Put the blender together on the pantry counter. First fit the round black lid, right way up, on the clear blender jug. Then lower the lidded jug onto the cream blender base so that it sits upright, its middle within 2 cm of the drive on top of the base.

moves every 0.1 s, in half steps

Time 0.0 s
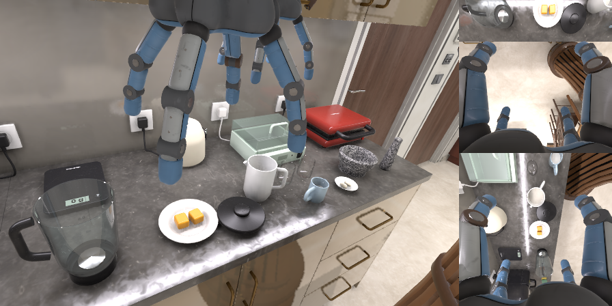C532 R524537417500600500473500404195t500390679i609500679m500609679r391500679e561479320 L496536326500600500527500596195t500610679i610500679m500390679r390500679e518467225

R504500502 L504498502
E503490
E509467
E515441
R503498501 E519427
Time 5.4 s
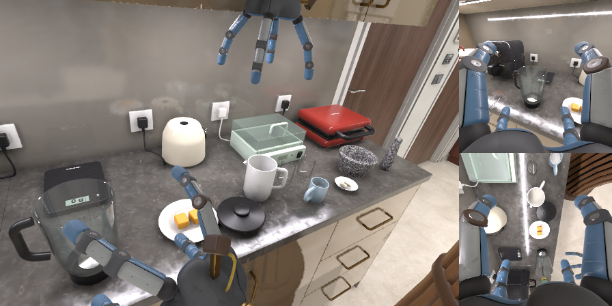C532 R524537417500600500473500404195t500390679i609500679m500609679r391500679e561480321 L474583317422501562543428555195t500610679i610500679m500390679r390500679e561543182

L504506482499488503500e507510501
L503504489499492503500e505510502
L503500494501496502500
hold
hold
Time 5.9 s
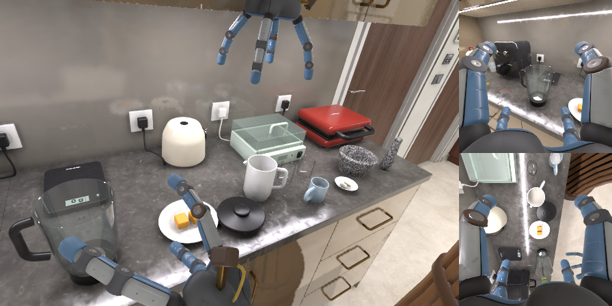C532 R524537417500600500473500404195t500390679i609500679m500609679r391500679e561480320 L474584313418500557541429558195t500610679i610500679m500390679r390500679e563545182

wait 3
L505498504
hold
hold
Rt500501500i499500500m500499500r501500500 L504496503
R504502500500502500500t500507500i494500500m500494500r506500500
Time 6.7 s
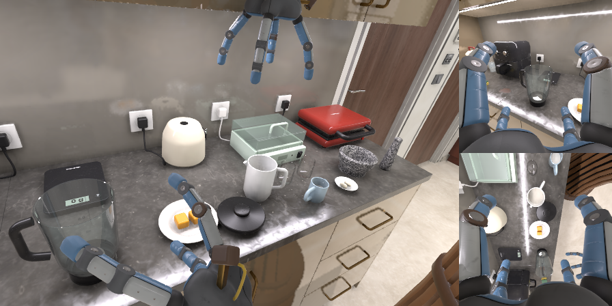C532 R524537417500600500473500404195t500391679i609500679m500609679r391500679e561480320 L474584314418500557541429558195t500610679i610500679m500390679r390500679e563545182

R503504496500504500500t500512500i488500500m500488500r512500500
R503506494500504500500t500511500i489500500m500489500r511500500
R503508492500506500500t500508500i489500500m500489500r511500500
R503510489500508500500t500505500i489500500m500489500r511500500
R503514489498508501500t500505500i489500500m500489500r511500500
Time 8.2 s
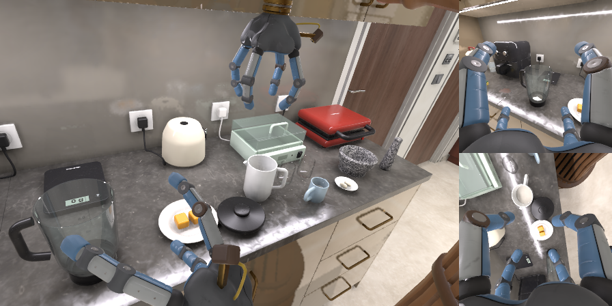C532 R524554404500600500445500416104t500433679i556500679m500556679r444500679e567494311 L474584314418500557541429558195t500610679i610500679m500390679r390500679e563545182

R503538485500518500500t500512500i494500500m500494500r506500500
R502538483498516501500t500513500i495500500m500495500r505500500
R501538486500516500500t500502499i497500499m500497499r503500499
R501540486500518500500t500506498i488500497m500488497r512500497
R501542486500518500500t500503500i499500500m500499500r501500500
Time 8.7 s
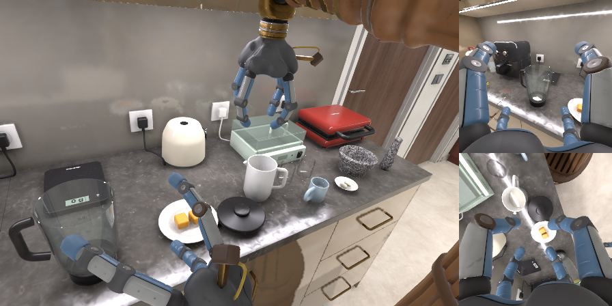C532 R524565400500600500431500427080t500446678i545500678m500545678r454500678e570501307 L474584314418500557541429558195t500610679i610500679m500390679r390500679e563545182

R502544487500518500500
R503544489499518503500t500503501i505500501m500505501r495500501
R504546491499516503500t500503500
R503544492500516500500
R503544492500516500500
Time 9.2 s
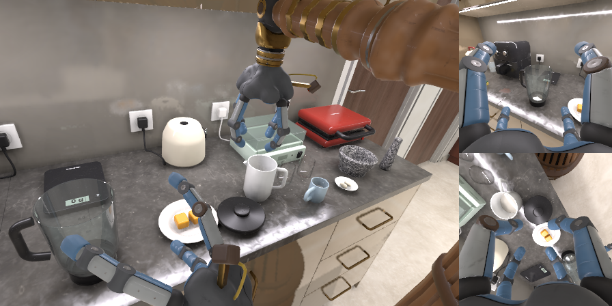C532 R523578396500600500420500440076t500452679i547500679m500548679r452500679e572509305 L474584314418500557541429558195t500610679i610500679m500390679r390500679e562545182

R503546494500516500500
R504544495498516501500
R503544496499516503500
R503542496501514502500e509530495
R504540498500514500500e505528497
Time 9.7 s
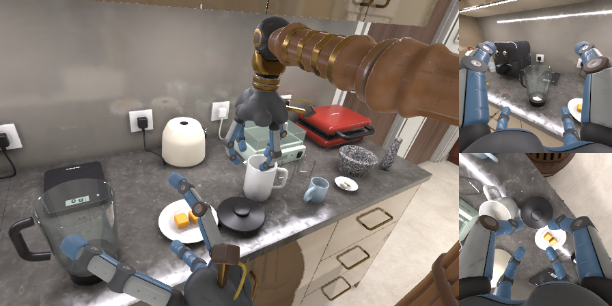C532 R523589395500600500413500452076t500452679i548500679m500548679r452500679e574516304 L474584314418500557540429558195t500610679i610500679m500390679r390500679e562545182

R504538498500514500500e503524501
R502536499500512500500e503522501 L503498501
R502534499498510501500
R503532501499510503500
R503528501501508502500
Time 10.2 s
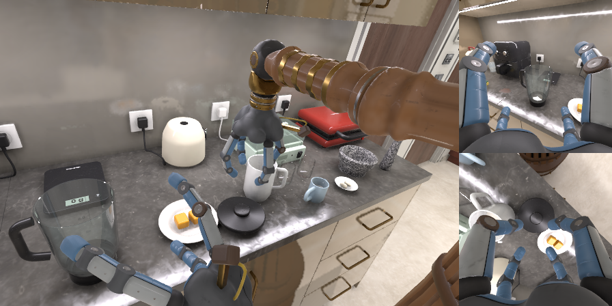C532 R523601394500600500407500463076t500452679i548500679m500548679r452500679e575522304 L474584314418500557541429558195t500610679i610500679m500390679r390500679e563545182

R504524500500508500500
R503520501500506500500
R504516503500504500500
R504510503500504500500
hold
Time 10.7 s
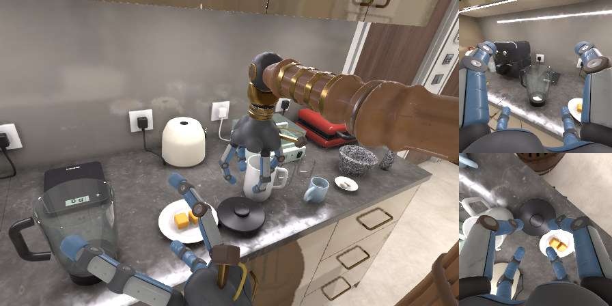C532 R524606394500600500405500468076t500452679i548500679m500548679r452500679e575524304 L474584314418500557541429558195t500610679i610500679m500390679r390500679e563545182

R503502501
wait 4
R504498503
hold
R504498503
R504498503
hold
hold
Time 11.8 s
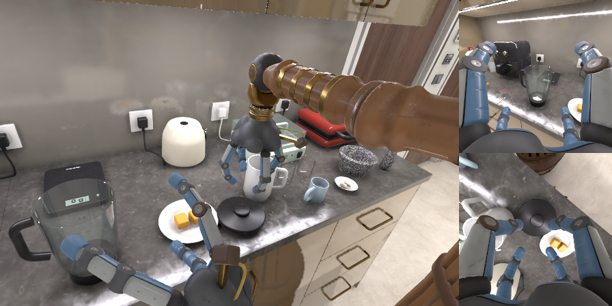C532 R524606394500600500405500469076t500452679i548500679m500548679r452500679e575524304 L474584314418500557541429558195t500610679i610500679m500390679r390500679e563545182

R503502501t500505500i495500500m500495500r505500500
R503508501
R503516501t500505500i495500500m500495500r505500500
R503522501t500505499i492500498m500492498r508500498
R503528501t500501500i499500500m500499500r501500500
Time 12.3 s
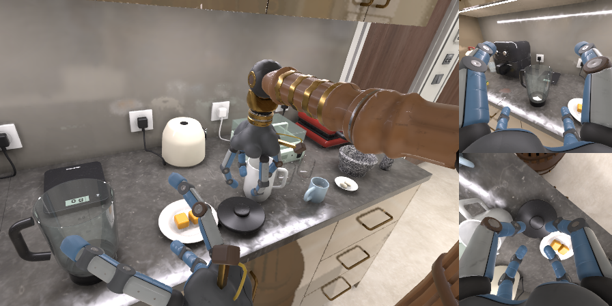C532 R524611394500600500405500469061t500459678i540500678m500540678r460500678e575526305 L474584314418500557541429558195t500610679i610500679m500390679r390500679e563545182

R503532501
R502536499e505526502
R502538499499500503500e505526502
R503540501e504524503
R502540499e504522503
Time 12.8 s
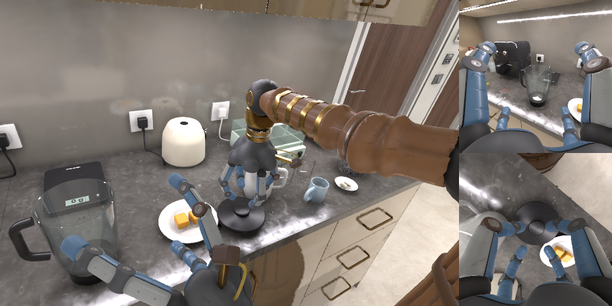C532 R524620393500600500405500469064t500458679i542500679m500542679r458500679e576532305 L474584314418500557541429558195t500610679i610500679m500390679r390500679e563545182

R502540499e503524505
R503538501
R503534501
R503530501
R501526502
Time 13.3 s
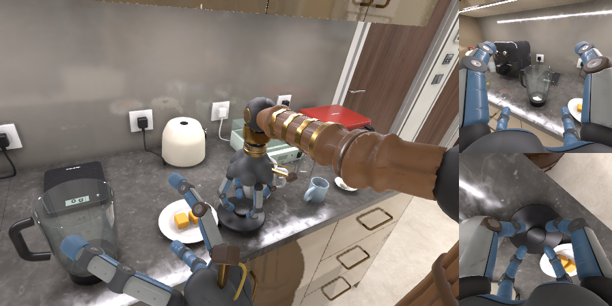C532 R523632393500600500405500469064t500458679i542500679m500542679r458500679e576537307 L474584314418500557541429558195t500610679i610500679m500390679r390500679e563545182

R503522501
R503514501
R503508501
hold
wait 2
Rt500505500i495500500m500495500r505500500
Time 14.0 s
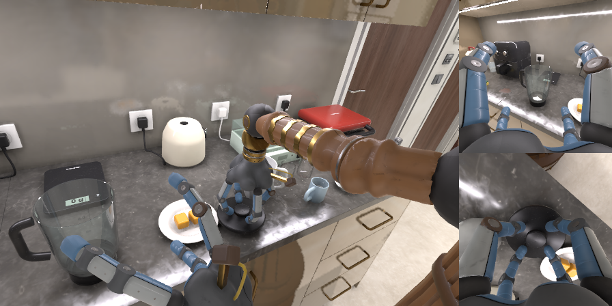C532 R523635393500600500405500469064t500458679i542500679m500542679r458500679e576539307 L474584314418500557541429558195t500610679i610500679m500390679r390500679e563545182

hold
Rt500505500i495500500m500495500r505500500
Rt500505500i495500500m500495500r505500500
Rt500505500i495500500m500495500r505500500
Rt500505500i495500500m500501500r501500500
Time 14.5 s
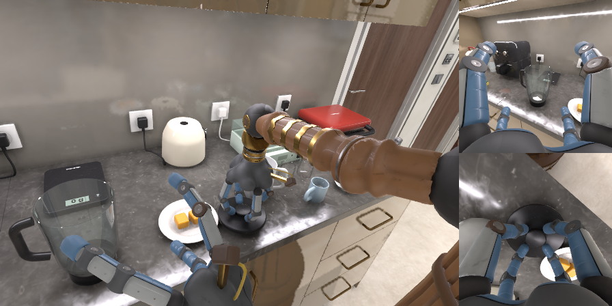C532 R523635393500600500405499469049t500467679i534500679m500535679r465500679e576539307 L474584314418500557541429558195t500610679i610500679m500390679r390500679e563545182

Rt500505500i495500500m500502500r499500500
Rt500501499i499500499m500497499r502500499
Rt500509496i487499494m500483494r516500494
Rt500517491i474499486m500471487r528500487
Rt500523487i466500480m500466481r534500481
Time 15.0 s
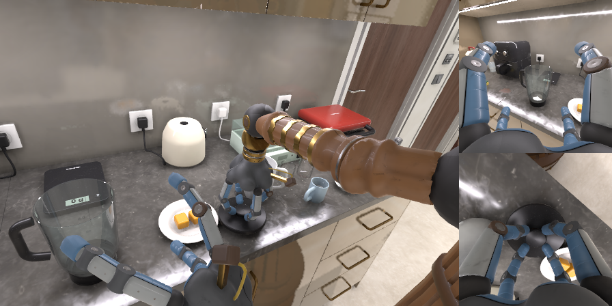C532 R523635393500600500405500469045t500469679i531499678m501534678r467500678e576539307 L474584314418500557541429558195t500610679i610500679m500390679r390500679e563545182

Rt500523487m499467482
Ri468500481r532500482
hold
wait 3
R503494501
R503490501
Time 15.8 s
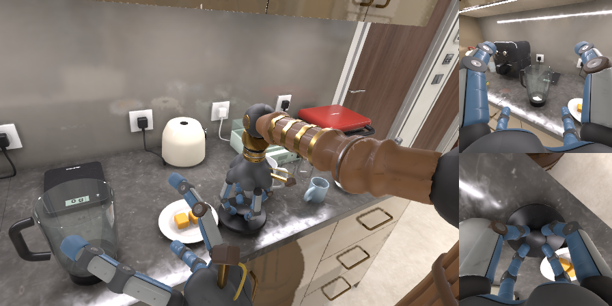C532 R523634393500600500405499469044t500470678i531500678m501533678r467500678e576539307 L474584314418500557541429558195t500610679i610500679m500390679r390500679e563545182

R503488501
R503484501
R503480501e503496496
R502474499
R502468499
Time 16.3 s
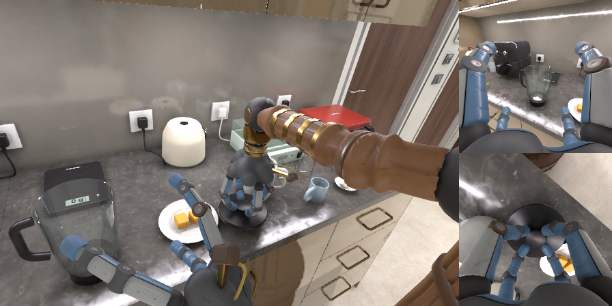C532 R523630393499600500405499469044t500470678i531500678m501533678r467500678e577537306 L474584314418500557541429558195t500610679i610500679m500390679r390500679e563545182

R500462500
R500458500
R499452498
R498446496e501476493
R495442496
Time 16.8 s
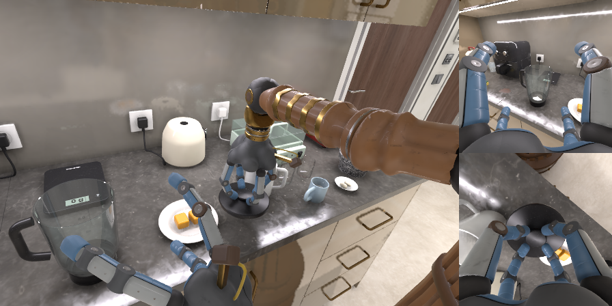C532 R523619392499600500405499469044t500470678i531500678m501533678r467500678e576530304 L474584314418500557541429558195t500610679i610500679m500390679r390500679e563545182

R491438496i468499482m500467482r532499482
R486434496
R482430496
R477430494
R471430493e492468502
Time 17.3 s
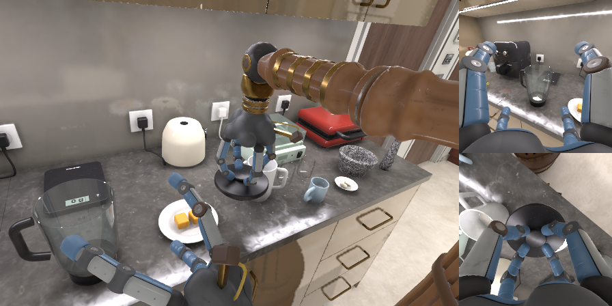C532 R518601390499600500405499469044t500470678i531500678m501533678r468500678e575519304 L474584314418500557541429558195t500610679i610500679m500390679r390500679e563545182

R466430491
R460430489
R454434486
R449438484
R442442483
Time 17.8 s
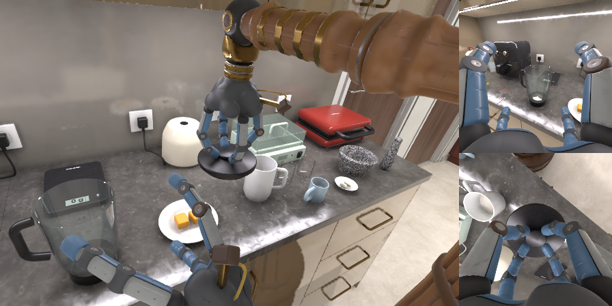C532 R505581386500600500405500469044t500470678i531500678m501533678r468500678e571509306 L474584314418500557541429558195t500610679i610500679m500390679r390500679e563545182

R435448480
R431454475t501522488i468498482r532498482
R427458473
R422464471
R419470466
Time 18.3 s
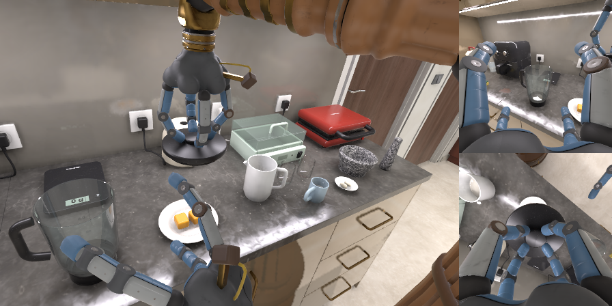C532 R485569379500600500405500469044t500470678i531499678m501533678r468499678e564502312 L474584314418500557541429558195t500610679i610500679m500390679r390500679e563545182

R417478462
R418486460
R420492459
R424498459
R427504459
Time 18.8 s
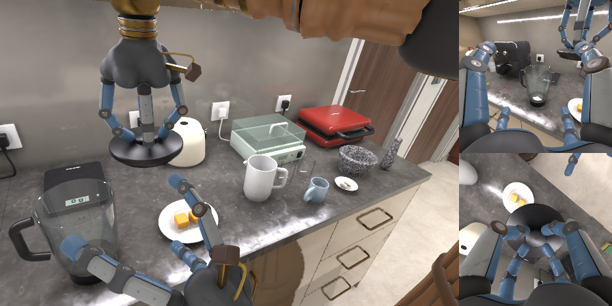C532 R461565367501600501405501469044t500470678i531499678m501533678r468499678e555500321 L474584314418500557540429558195t500610679i610500679m500390679r390500679e563545182

R431508459
R437510461
R444514462
R449516463
R457516466
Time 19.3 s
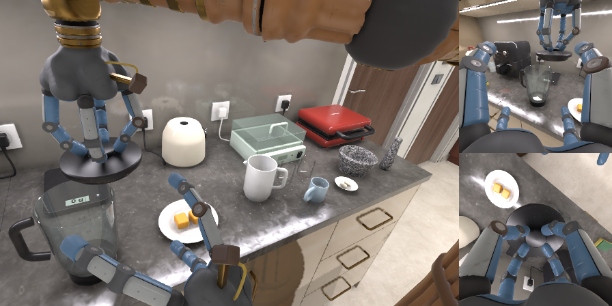C532 R443569356501600501405501469044t500470678i531499678m501533678r468499678e546502334 L474584314418500557540429558195t500610679i610500679m500390679r390500679e563545182

R465516473
R472518476
R478516480
R486514482
R492514489
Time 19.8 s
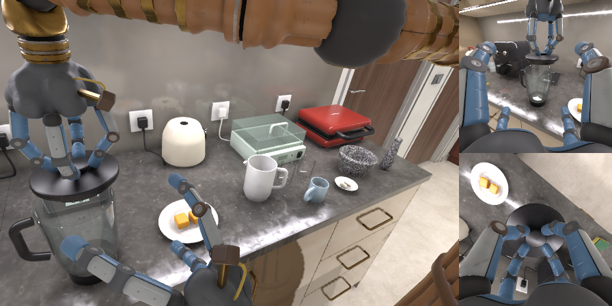C532 R435574349500600500405500469044t500470678i531499678m501533678r468499678e540505343 L474584314418500557540429558195t500610679i610500679m500390679r390500679e563545182

R495512491t501522488r532497482
R498510496
R502506499
R504504498
hold
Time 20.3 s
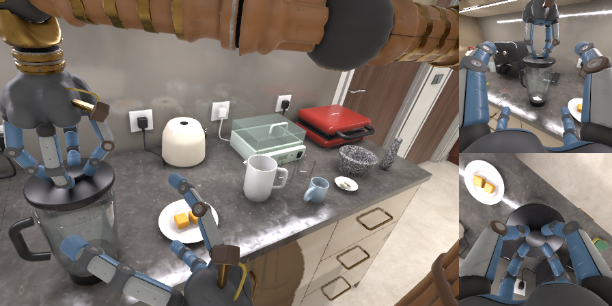C532 R434577347500600500405500469044t500470678i531499678m501533678r468499678e539506345 L474584314418500557541429558195t500610679i610500679m500390679r390500679e563545182

hold
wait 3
R506496503
hold
hold
hold
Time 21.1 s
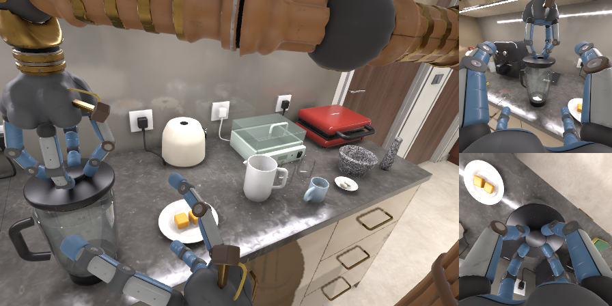C532 R434577347500600500405499469044t500470678i531499678m501533678r468499678e539506345 L474584314418500557541429558195t500610679i610500679m500390679r390500679e563545182

R505504502
R504510503
R504512503
R504514503
R504516503
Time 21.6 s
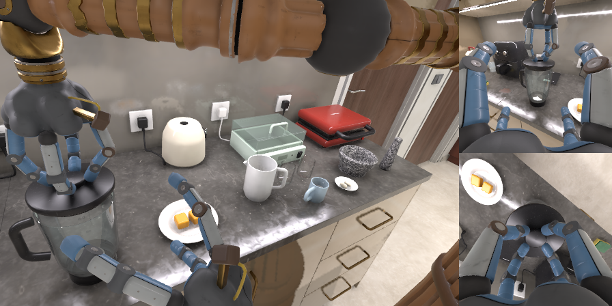C532 R433580347500600500405500469044t500470678i531499678m501533678r468499678e539508346 L474584314418500557541429558195t500610679i610500679m500390679r390500679e563545182

R504514503t501522488i468498481m500468482
R505512502t501522488
R505512502t501522488
R505510502t501522488m500469483
R505508502t501522488r531497483
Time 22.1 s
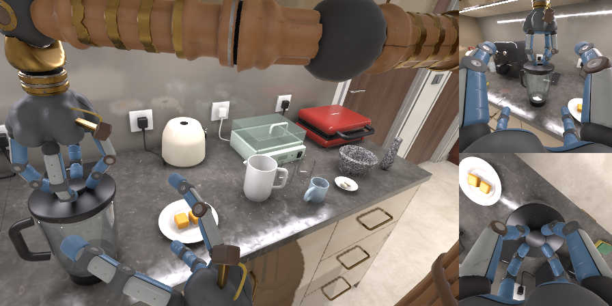C532 R433584347500600500405500469044t500470678i531499678m501533678r468499678e539510346 L474584314418500557541429558195t500610679i610500679m500390679r390500679e563545182

R505506502t501522488
R505506502t501523488
R505506502t501523488
R505506502t501522488
R505506502t501522488
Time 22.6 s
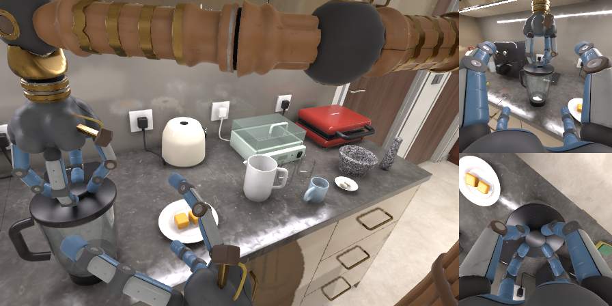C532 R433587347500600500405500469044t500470678i531499678m501533678r468499678e539511346 L474584314418500557541429558195t500610679i610500679m500390679r390500679e563545182

R505504502t501523488
R505504502t501522488i467498481
R505508502t501522488
R504510503t501522488
R505514504t502522488
Rt502522488
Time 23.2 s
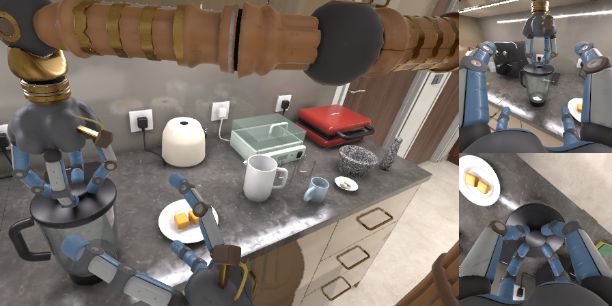C532 R433587347499600500405499469044t500470678i531499678m501533678r468499678e539512347 L475584314418500557541429558195t500610679i610500679m500390679r390500679e563545182

Rt502522488
Rt502522488i467497481
Rt502522488
Rt502522488i468497482
Rt502523488 Lt500505498i505500498m500495498r495500498
Rt502523488 Lt500514492i514500493m500486493r486500493
Rt502523488i467498481 Lt500522485i523500487m500478487r478500487
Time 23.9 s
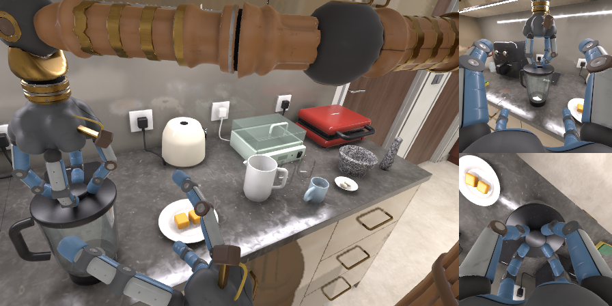C532 R433587347499600500405499469044t500470678i531499678m501533678r468499678e539512347 L475584314418500557541429558195t500620674i619500675m500381675r381500675e563545182

Rt502523488 Lt500522483i523500485m500477485r477500485
Rt502523488
Rt502523488i468497482m499470484
Rt502523488r530497484 Lt500500499
Rt502523488i467497481
Rt502523488 L502500504t500499500
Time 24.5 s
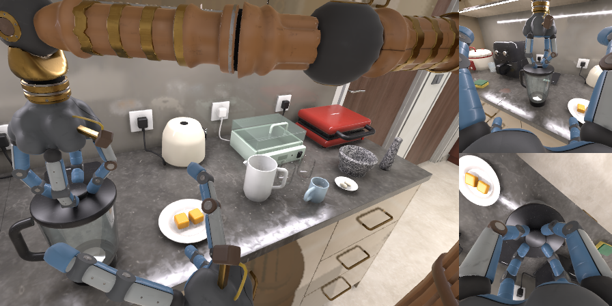C532 R433587347499600500405499469044t500470678i531499678m501533678r468499678e539512347 L475584314418500557541429558195t500637659i638500662m500362662r362500662e563545182

Rt502523488 L501504506
Rt502523488 L500512509498498501500
Rt502523488 L499522514
Rt502523488 L497530520500498500500
Rt502523488 L491538525500496500500
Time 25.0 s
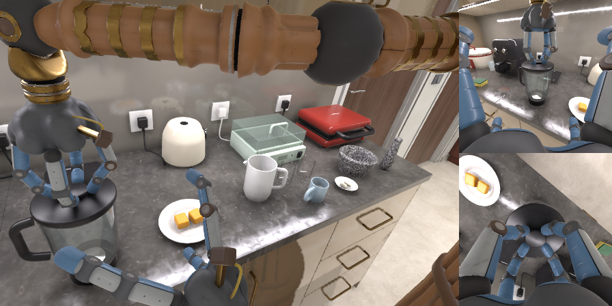C532 R433587347499600500405499469044t500470678i531499678m500533678r468499678e539512347 L473590317417500556540429559195t500637659i638500662m500362662r362500662e561550185

Rt502523488 L486544530500496500500
Rt502523488 L484546533499496498500
Rt502523488 L480548535499496498500
Rt502523488 L476546535500494500500
Rt502523488 L471544535500494500500
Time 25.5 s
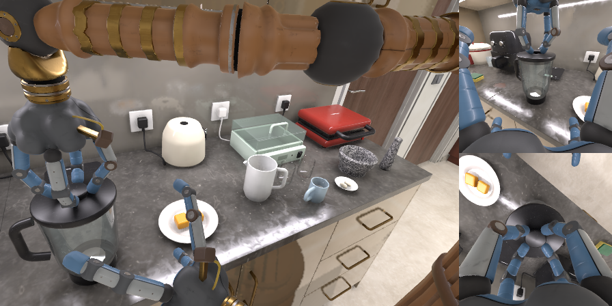C532 R433587347499600500405499469044t500470678i531499678m500533678r468499678e539512347 L467603326415500552537429560195t500637659i638500662m500362662r362500662e555563195

Rt502523488 L469540536500494500500
Rt502523488 L465536537499494498500
Rt502523488 L462530536499494498500
Rt502523488 L460524532499494498500
Rt502523487 L459518530500494500500
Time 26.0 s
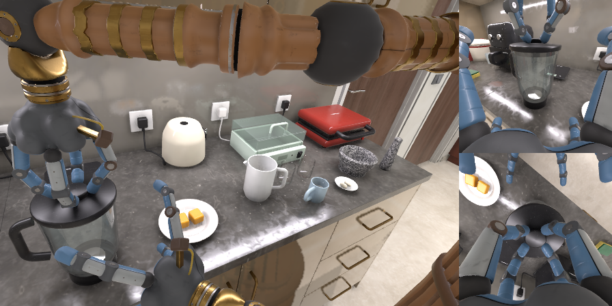C532 R433587347499600500405499469044t500470678i531499678m500533678r468499678e539512347 L456612335412500548534429562195t500637659i638500662m500362662r362500662e548573208

Rt502523487 L457516530500496500500
Rt502523488 L459512529
Rt502523488 L461508525499498498500e479512534
Rt502523488i468497482m500471485 L463504524
Rt502523488 L465502523
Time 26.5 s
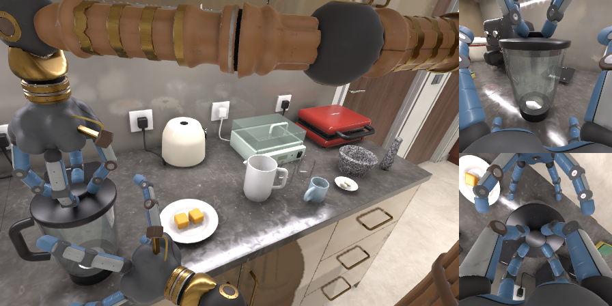C532 R433587347499600500405499469044t500470678i531499678m501533678r468499678e539512347 L444615342411500546532429563195t500637659i638500662m500362662r362500662e542577218

Rt502523488i467497481r529497484 L466500520
Rt502523488 L469500519
Rt502523488i468497482 L473498517
Rt502523488 L476498515
Rt502523488 L480498513
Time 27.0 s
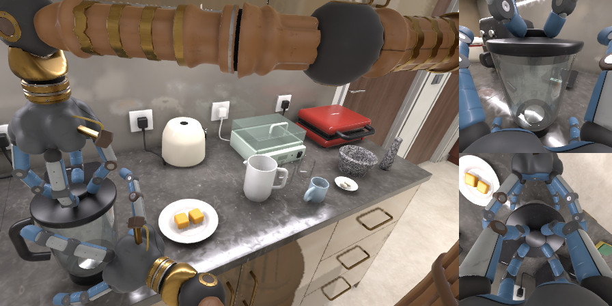C532 R433587347499600500405499469044t500470678i531499678m501533678r468499678e539512347 L435615346411500546532429563195t500637659i638500662m500362662r362500662e536577224

Rt502523488 L485498510
Rt502523488 L490498507
Rt502523488 L496498505
Rt502523488r529496485
Rt502523488 L501500502
Rt502523488
Rt502523488m499471485
Rt502523488 Lt500497503i497500502m500503502r503500502
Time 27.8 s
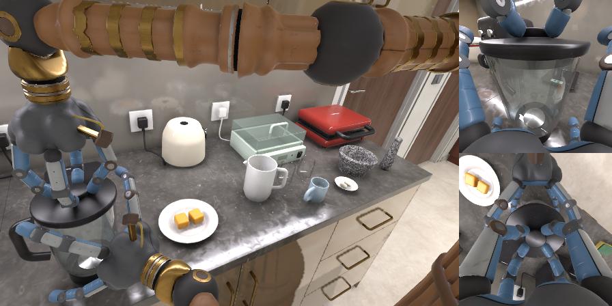C532 R433587347499600500405499469044t500470678i531499678m501533678r468498678e539512347 L433615348411500546532429563195t500637659i638500662m500362662r362500662e535576227

Rt502523488 L501500502t500492508i490500505m500510505r510500505
Rt502523488i467497481 L501504502t500488510i487500508m500513508r513500508
Rt502523488 L503508501t500489508i488500507m500512507r512500507
Rt502523488 L503510501t500498501i499500500m500501500r501500500
Rt502523488i468496482 L501510502t500494503i491500503m500509503r509500503
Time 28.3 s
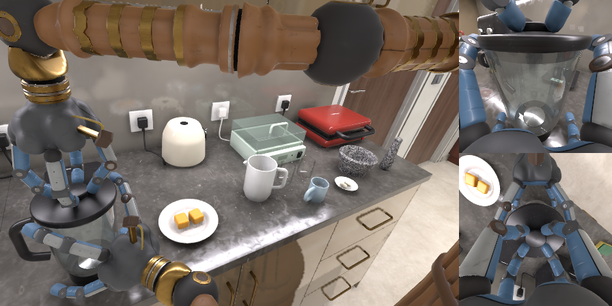C532 R433587347499600500405499469044t500470678i531499678m501533678r468498678e539512347 L433617347411500546532429563195t500624670i625500669m500375669r375500669e535577227

Rt502523488 L502508504t500501499i497500502m500503502r503500502
Rt502523488r528496485 L504506503t500498502
Rt502523488i467497481 L503506501t500499501i500500501m500500501r500500501
Rt502523488 Lt500500501i501500500m500499500r499500500
Rt502523488 Lt500492503i486500506m500514506r514500506
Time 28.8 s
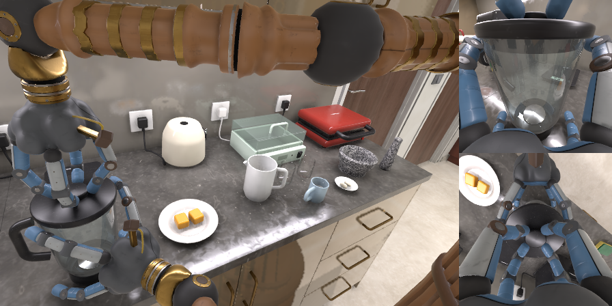C532 R433587347499600500405499469044t500469678i531499678m501533678r468498678e539512347 L433619347411500546532429563195t500622671i622500671m500378671r378500671e535578228

Rt502523488 Lt500499501i499500501m500501501r501500501
Rt502523488 Lt500495502i493500503m500507503r507500503
Rt502523488 Lt500503500i504500499m500496499r496500499
Rt502523487 Lt500498502i499500501m500501501r501500501
Rt502523487 Lt500497502i500500501m500500501r500500501
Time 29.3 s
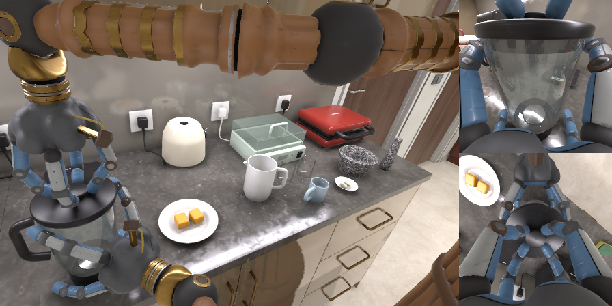C532 R433587347499600500405499469044t500469678i531499678m501533678r468498678e539512347 L433619347411500546532429563195t500618674i617500674m500383674r383500674e535578228

Rt502523487 Lt500494503i497500502m500503502r503500502
Rt502523488 Lt500495503i497500502m500503502r503500502
Rt502523488i468496482 Li496500502m500504502r504500502
Rt502523488r528496486 Li496500502m500504502r504500502
Rt502523488i467496481m500472485 Lt500498501i501500499m500503502r503500502
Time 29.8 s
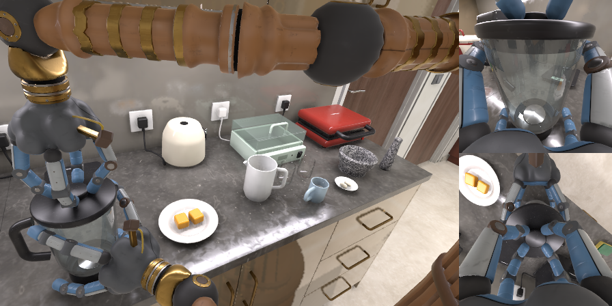C532 R433587347499600500405499469044t500469678i531498678m501532678r468498678e539512346 L433619347411500546532429563195t500612677i613500677m500388677r388500677e535578228

Rt503523488 Lt500498501i502500499m500503502r503500502
Rt503523488 Lt500497501m500503501r503500501
Rt503523488i468496482 Lt500496501i502500500m500504501r504500501
Rt503523488 Li501500499m500506500r506500500
Rt503523488 Lt500498500m500505500r505500500
Rt503523488 Lt500497500m500504500r504500500
Rt503523488i467496481m499472486 Lt500496500i502500500m500505500r505500500
Rt503523488 Li502500499
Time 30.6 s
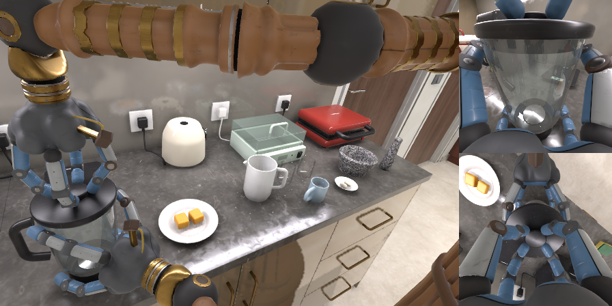C532 R433587347499600500405499469044t500469678i531498678m501532678r468498678e539512347 L433619348411500546532429563183t500604679i617500675m500401679r401500679e535578228

Rt503523488 Lt500502500i502500499m500504500r504500500
Rt503523488i468496482 Lt500503500m500504500r504500500
Rt503523488 Lm500504500r504500500
Rt503523488i467496481 Lm500504500r504500500
Rt503523488 Lm500504500r504500500
Rt503523488 Lm500504500r504500500
Rt503523488 Lm500499500r504500500
Rt503523488r527496486 Lm500499500r504500500
Rt503523488 Lr504500500
Rt503523488 Lr505500500
Rt503523488 Lr505500500
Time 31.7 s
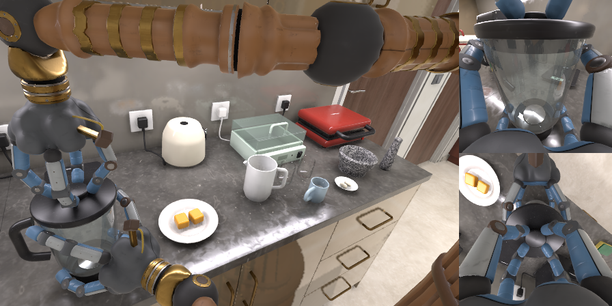C532 R433587347499600500405499469044t500469678i531498678m500532678r468498678e539512346 L433619348411500546532429563182t500607679i618500674m500406679r414500679e535578228

Rt503523488 Lr505500500
Rt503523488 Lt500491502i492500504m500509502r508500501
Rt503523488 Lt500480503i476500508m500525502r523500500
Rt503523488m500472486 Lt500471504i462500509m500540500r538500497
Rt503523488 Lt500473503i463501507m499543498r541499495
Rt503523488 Li468505507m497543498
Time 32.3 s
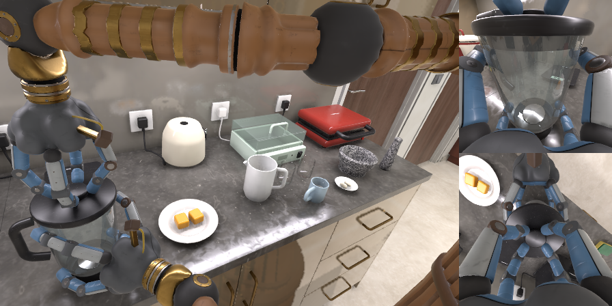C532 R433587347499600500405499469044t500469678i531498678m501532678r468498678e539512346 L433619348411501546532429563169t500598680i607495678m503409680r419501679e536578228

Rt503523488i468496482 L500494500t500475503i470508506m495543498r539497496
Rt503523488 Lr538496496
Rt503523488i467496481 Li470509506m494543498
Rt503523488m500473486
Rt503523488 Li470510506m493543498r538494496
Rt503523488i468496481
R506512503t503523488 Li471512506m492543498r538493496
R506510503t503523488 L500494500
R506508503t503523488i468496482 L500496500i471513506m490542498r538492496
R506504503t503523488 L501496502
R506502503t503523488 Li472513506r538491495
R506500503t503523488i467496481
R506498503t503523488 L502498504i472514506m488542498r539490495
R506496503t503523488
